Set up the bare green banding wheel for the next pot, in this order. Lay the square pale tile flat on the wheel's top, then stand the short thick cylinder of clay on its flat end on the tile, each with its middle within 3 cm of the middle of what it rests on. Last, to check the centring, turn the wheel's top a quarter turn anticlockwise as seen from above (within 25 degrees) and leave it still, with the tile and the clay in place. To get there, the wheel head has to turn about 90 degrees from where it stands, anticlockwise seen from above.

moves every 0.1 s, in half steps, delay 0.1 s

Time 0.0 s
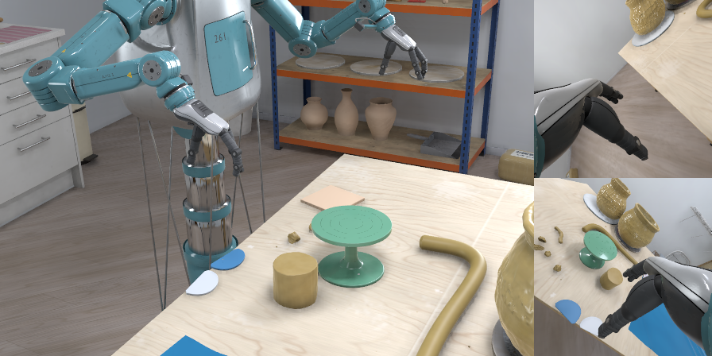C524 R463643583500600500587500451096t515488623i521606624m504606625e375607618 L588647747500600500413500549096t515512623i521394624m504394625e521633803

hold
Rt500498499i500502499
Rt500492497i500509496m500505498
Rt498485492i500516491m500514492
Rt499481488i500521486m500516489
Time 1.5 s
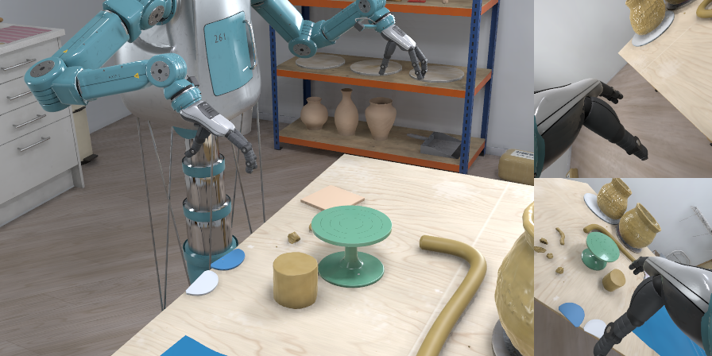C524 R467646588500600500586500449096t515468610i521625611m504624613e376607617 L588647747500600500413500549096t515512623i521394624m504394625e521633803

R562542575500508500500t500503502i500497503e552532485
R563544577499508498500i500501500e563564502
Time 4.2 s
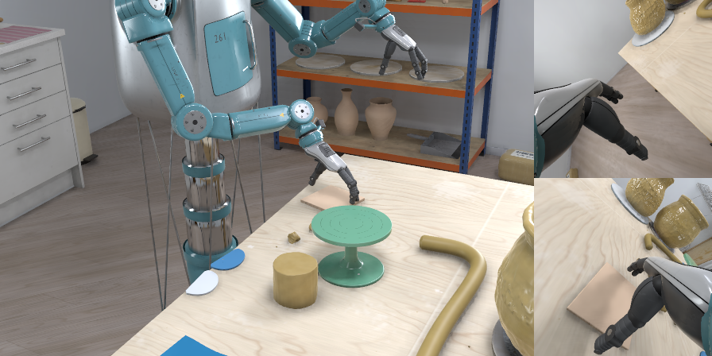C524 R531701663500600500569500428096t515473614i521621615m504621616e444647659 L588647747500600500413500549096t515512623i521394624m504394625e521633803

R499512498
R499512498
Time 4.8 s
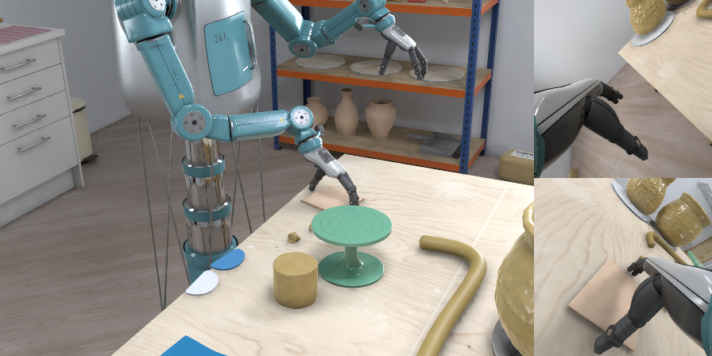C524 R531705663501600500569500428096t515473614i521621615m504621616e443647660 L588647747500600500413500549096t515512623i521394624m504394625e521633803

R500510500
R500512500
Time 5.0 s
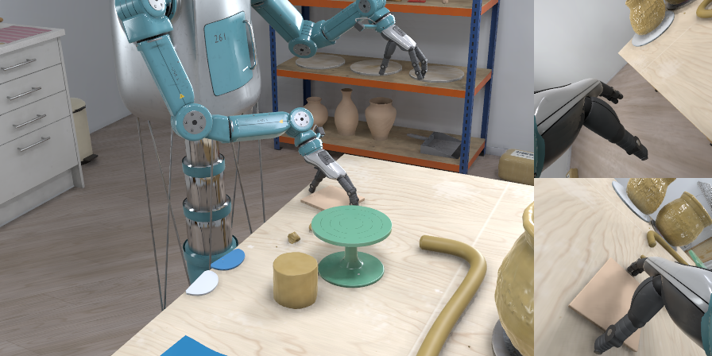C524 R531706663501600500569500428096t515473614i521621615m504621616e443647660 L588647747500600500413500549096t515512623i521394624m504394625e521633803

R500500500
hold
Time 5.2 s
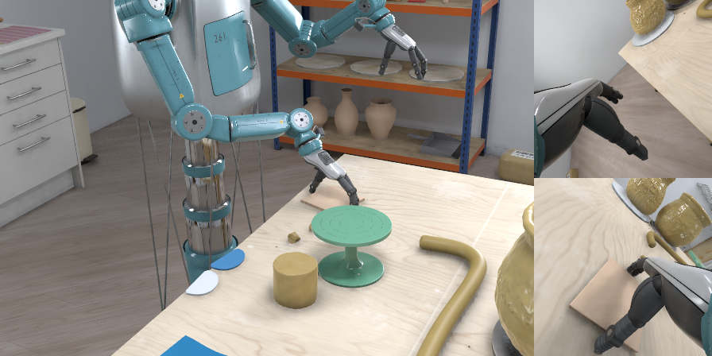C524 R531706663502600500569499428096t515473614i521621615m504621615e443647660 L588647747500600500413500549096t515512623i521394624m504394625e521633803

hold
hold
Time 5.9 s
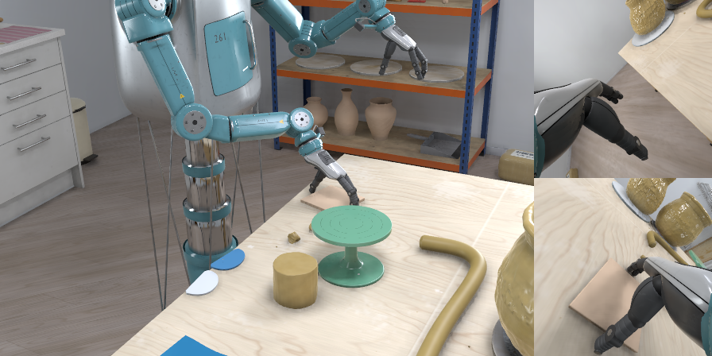C524 R531706663501600500569499428096t515473614i521620615m504622616e443647660 L588647747500600500413500549096t515512623i521394624m504394625e521633803

Rt501530508i499480506m500488502
Rt502534508i499479506m500487503
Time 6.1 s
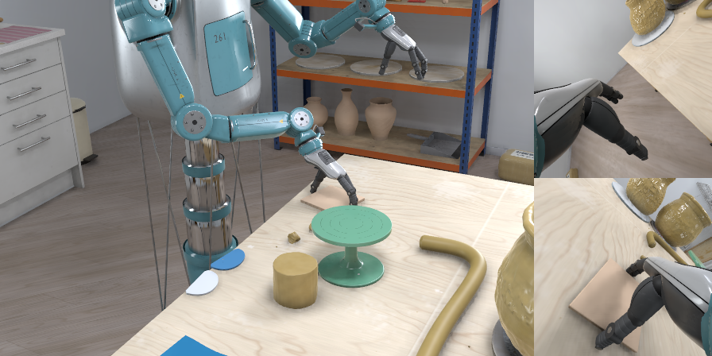C524 R531706663501600500569499428096t515479617i521614618m504619617e443647660 L588647747500600500413500549096t515512623i521394624m504394625e521633803

Rt502532507i499478506
Rt502532507i499476506
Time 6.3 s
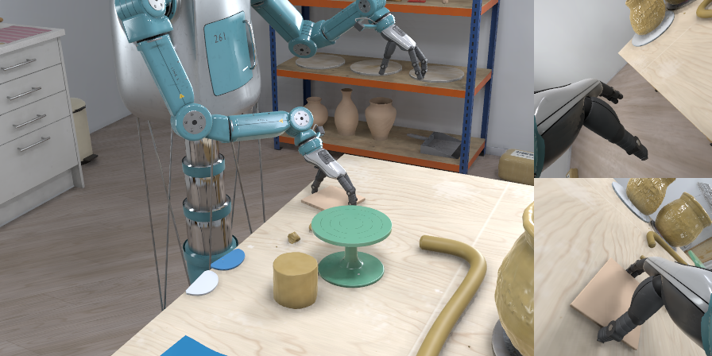C524 R531705663501600500569500428096t515483619i521613619m504615618e443647660 L588647747500600500413500549096t515512623i521394624m504394625e521633803

Rt502533506m500491503
Rt501534505i499475506
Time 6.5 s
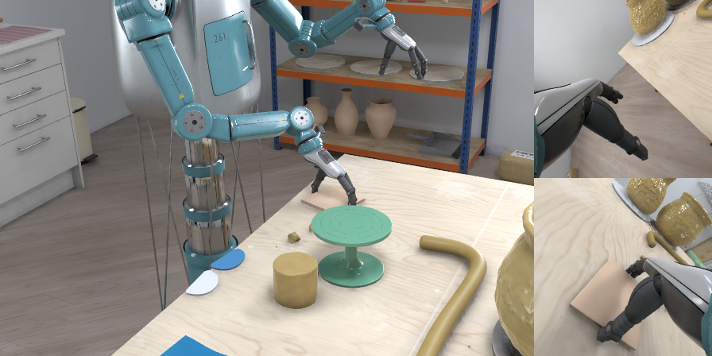C524 R531705663500600501569500428096t515483620i521613619m504614618e443647660 L588647747500600500413500549096t515512623i521394624m504394625e521633803

hold
hold
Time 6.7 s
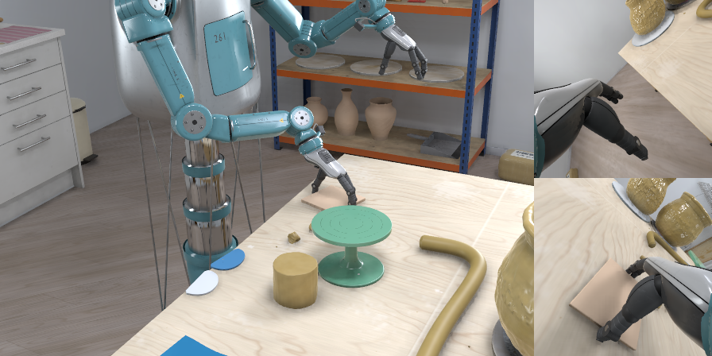C524 R531705663501600500569500428096t516483620i521612619m504613619e443647660 L588647747500600500413500549096t515512623i521394624m504394625e521633803

hold
hold
Rt500537504i500473506m500489503
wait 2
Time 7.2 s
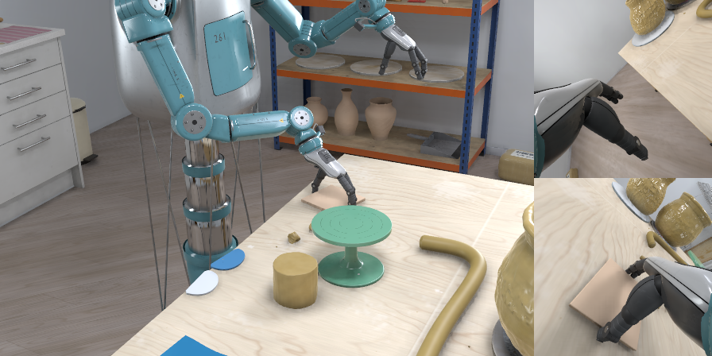C524 R531705663501600500569500428096t515483620i521612620m504613619e443647660 L588647747500600500413500549096t515512623i521394624m504394625e521633803

hold
R499488498
R499466498
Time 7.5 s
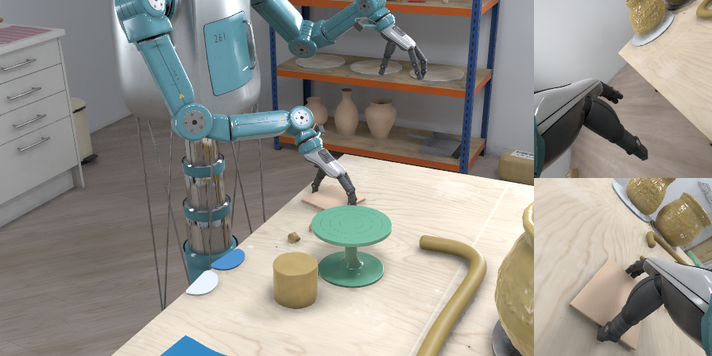C524 R531705663501600500569500428096t515484620i522612620m504613619e443647660 L588647747500600500413500549096t515512623i521394624m504394625e521633803

R502434495500498500500t500535504i499471507
R501410487500496500500
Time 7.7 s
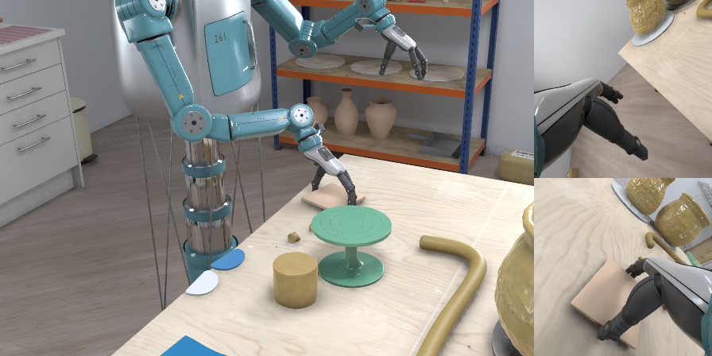C524 R531702663500600501569500428096t515485621i522614619m504614619e443647660 L588647747500600500413500549096t515512623i521394624m504394625e521633803

R504402471500494500500t500534503i499469506
R503406452498494501500t500532503i499470506e509486456
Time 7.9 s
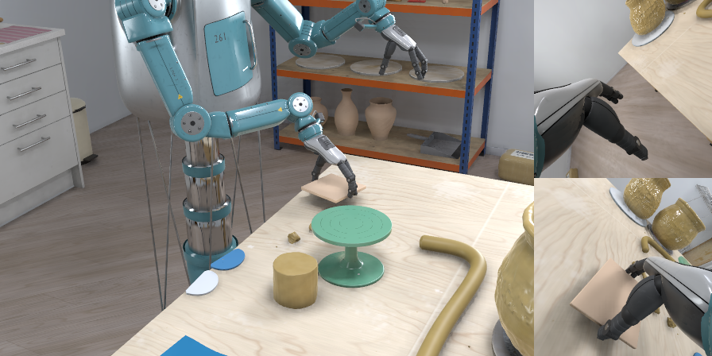C524 R531693662500600501570500428096t515485621i522614620m504614620e443647658 L588647747500600500413500549096t515512623i521394624m504394625e521633803

R504420430498494501500t499530503i499471506e508480441
R504436415500494500500e506474431
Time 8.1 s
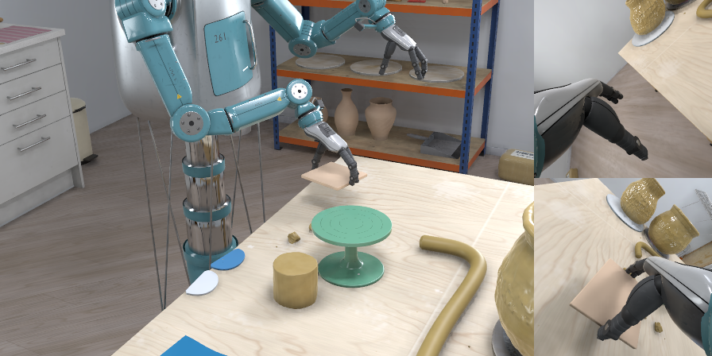C524 R531683657500600500572500430096t515485621i522614620m504614620e443645653 L588647747500600500413500549096t515512623i521394624m504394625e521633803

R504454404500496500500t499529503i499472506m500489502e500474432
R504468398500496500500
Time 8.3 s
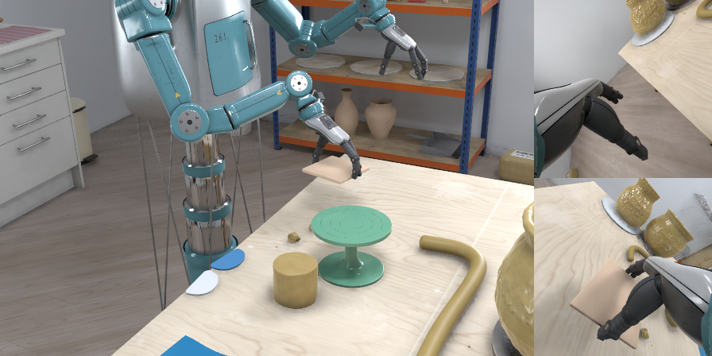C524 R532676648500600500573500432096t515485621i522614620m504614620e444643646 L588647747500600500413500549096t515512623i521394624m504394625e521633803

R505480395500494500500t500528503
R507486393500494500500
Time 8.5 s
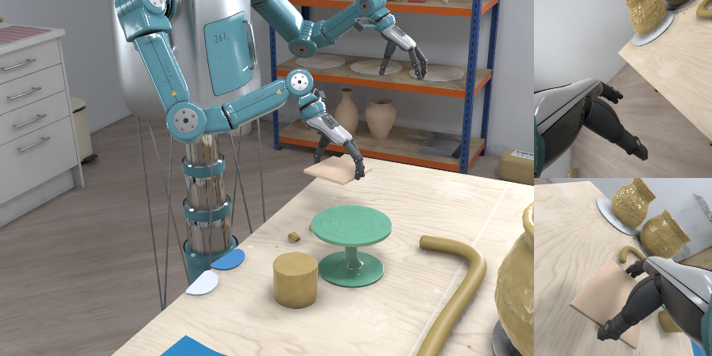C524 R532673637500600500574500433096t515485621i522614620m504614620e443640639 L588647747500600500413500549096t515512623i521394624m504394625e521633803

R505490393500494500500
R504490392500494500500
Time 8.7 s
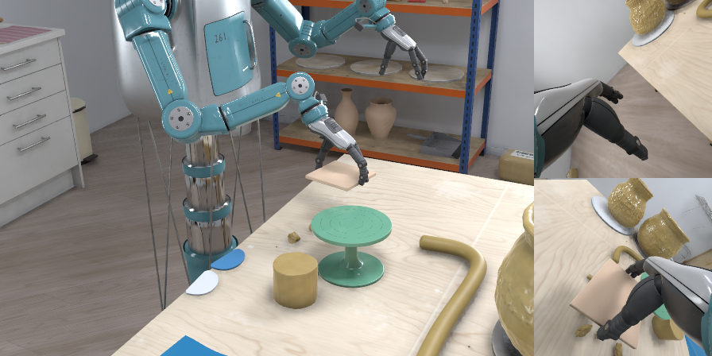C524 R533671625500600500576500435096t515485621i522614620m504614620e442637634 L588647747500600500413500549096t515512623i521394624m504394625e521633803

R502490392t499527503
R505490393498496501500
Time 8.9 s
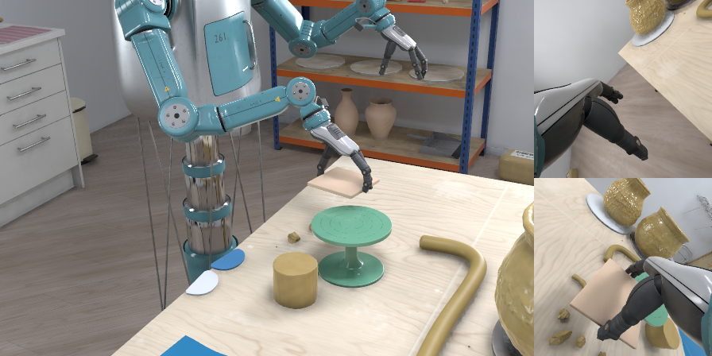C524 R533670614499600501577501437096t515485621i522614620m504614620e442634629 L588647747500600500413500549096t515512623i521394624m504394625e521633803

R505494393497494499500
R503498396499494498500
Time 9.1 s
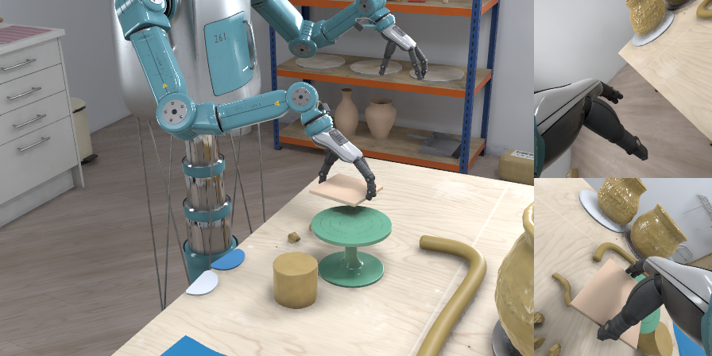C524 R533669602499600500578501438096t515485621i522614620m504614620e443631625 L588647747500600500413500549096t515512623i521394624m504394625e521633803

R502504409
R502510426500498500500
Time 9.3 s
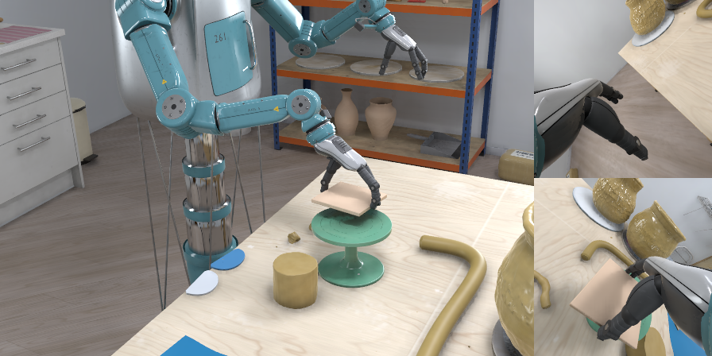C524 R534669591499600500580501440096t515485621i522614620m504614620e444627622 L588647747500600500413500549096t515512623i521394624m504394625e521633803

R502518454
R502522478
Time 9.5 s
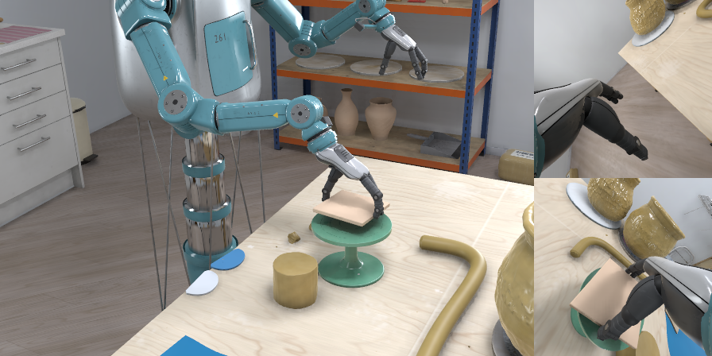C524 R534671582499600501580501440096t515485621i522614620m504614620e446624620 L588647747500600500413500549096t515512623i521394624m504394625e521633803

R500516494t499526503i498471506
R499504498
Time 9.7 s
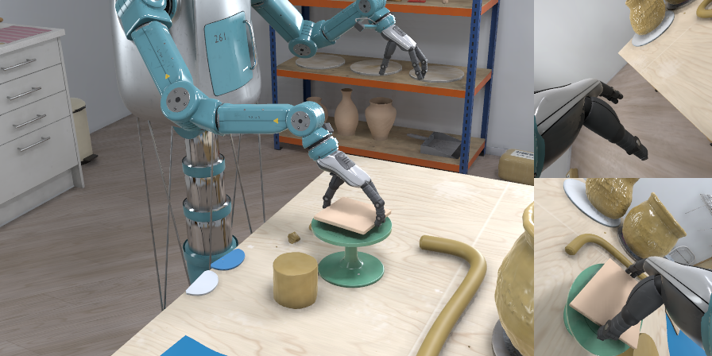C524 R534673579499600501580501441096t515485621i522614620m504614620e447624620 L588647747500600500413500549096t515512623i521394624m504394625e521633803

hold
hold
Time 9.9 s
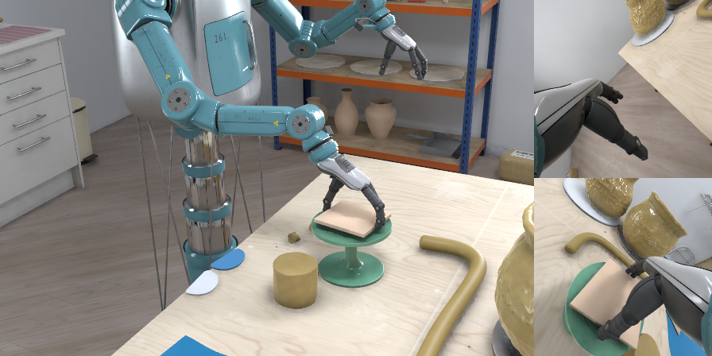C524 R534674579499600500580501441096t515485621i521614620m504614620e447624620 L588647747500600500413500549096t515512623i521394624m504394625e521633803

hold
R498502501
R494506502
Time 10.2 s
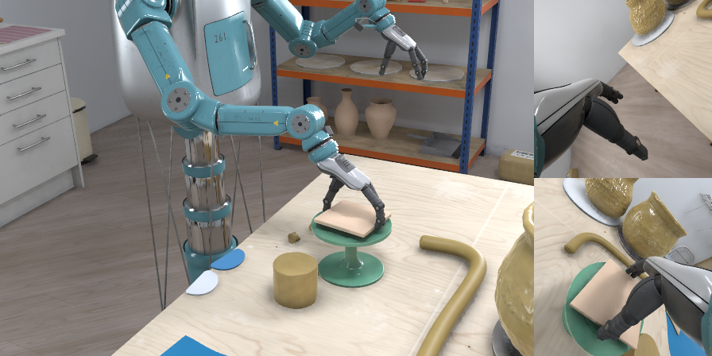C524 R534674579499600500580501441096t515485621i521614620m504614620e447624620 L588647747500600500413500549096t515512623i521394624m504394625e521633803

R494510502
R498510501i499470506m501489502
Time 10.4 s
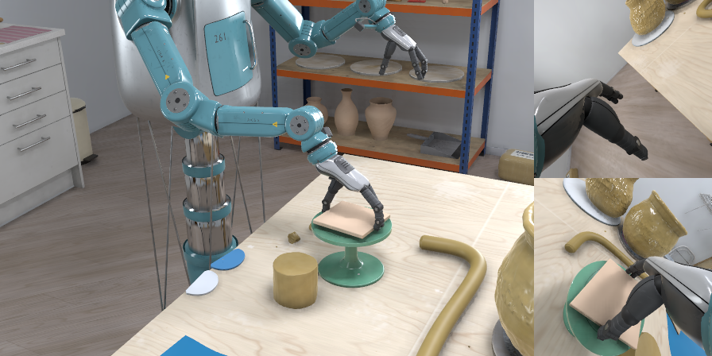C524 R533675579499600500580501441096t515485621i521614620m504614620e447624620 L588647747500600500413500549096t515512623i521394624m504394625e521633803

R500510500
R500510500
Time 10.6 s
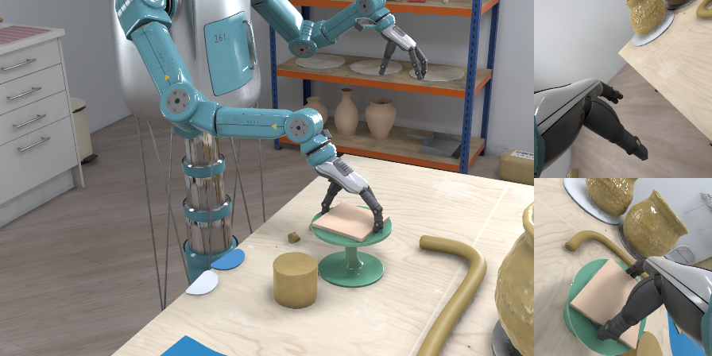C524 R533676579500600500580501441096t515485621i521614620m504614620e447625620 L588647747500600500413500549096t515512623i521394624m504394625e521633803

R500512500
R500498500
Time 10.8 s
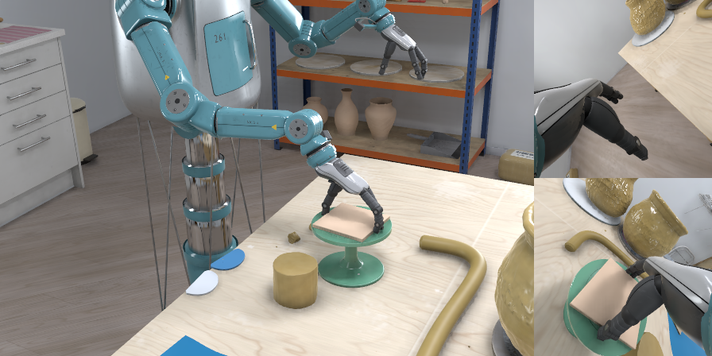C524 R533676579500600500580500441096t515485621i521613620m504614620e447625620 L588647747500600500413500549096t515512623i521394624m504394625e521633803

hold
hold
